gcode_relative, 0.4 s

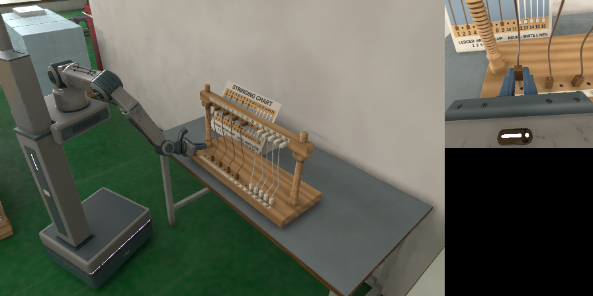R 291 -608 112, 88 -31 -35, -33 -94 0, 13. Base. Camera -797 -1377 977, 71 43 -55, 52 -86 0

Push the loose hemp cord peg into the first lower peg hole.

G91 G1 X2.7 Y-1.4 Z0.1 A0.1 B-0.2 C0.0 S0.0
